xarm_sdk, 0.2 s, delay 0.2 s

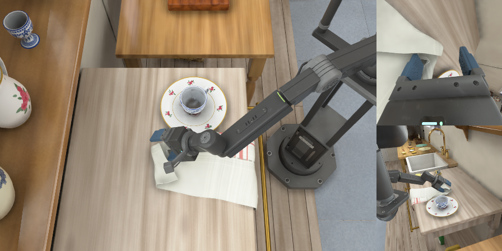R 673 -283 52, 41 -65 -64, 10 -67 74, 80. Camera 862 46 1039, -27 -30 -92, -72 70 -2
arm.set_servo_cartesian([672.8, -283.3, 52.1, 130.8, -12.2, 21.9])
arm.set_gripper_position(721)

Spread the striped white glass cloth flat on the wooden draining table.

arm.set_servo_cartesian([668.2, -308.9, 52.6, 129.6, -13.2, 22.1])
